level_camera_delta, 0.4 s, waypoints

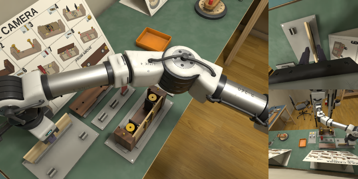R -244 579 208, 0 100 0, -82 0 57, 26. Camera 636, 1 85 53, 100 -1 0

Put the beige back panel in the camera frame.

R500500500500500500474
